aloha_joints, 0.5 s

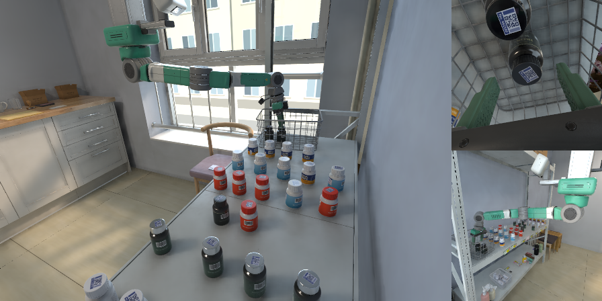R joints 5 83 -92 51 79 -74 38, 663 237 95, 20 4 -98, -17 99 1, 70. Torso joints 157. Base. Camera 925 -872 457, -43 81 -40, 89 45 -6
[0.090, 1.454, -1.607, 0.896, 1.379, -1.300, 0.663, 0.64, 0.157, 0.000, 0.000, 0.000]

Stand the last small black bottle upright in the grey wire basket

[0.219, 1.572, -1.546, 1.032, 1.438, -1.428, 0.648, 0.64, 0.159, 0.000, 0.000, 0.000]
